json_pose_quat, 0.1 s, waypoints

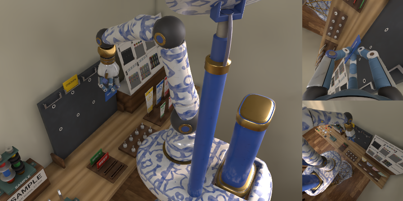R 440 -45 323, 4 0 -100, 100 -4 4, 0, tips 0 -9 147, 6 5 146, -5 5 146. Base. Camera -204 691 1088, 39 -65 -65, -86 -51 0
{"arm": {"position": [0.440, -0.045, 0.323], "rotation": [0.012, 0.720, 0.694, 0.014], "gripper": 0.000, "thumb": [0.000, -0.009, 0.147], "index": [0.006, 0.005, 0.146], "middle": [-0.005, 0.005, 0.146]}, "base": [0.000, 0.000, 0.000]}

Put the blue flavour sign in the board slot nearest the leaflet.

{"arm": {"position": [0.461, -0.089, 0.365], "rotation": [0.000, 0.722, 0.692, 0.002], "gripper": 0.008, "thumb": [0.000, 0.008, 0.137], "index": [-0.012, -0.007, 0.133], "middle": [0.013, -0.007, 0.132]}}
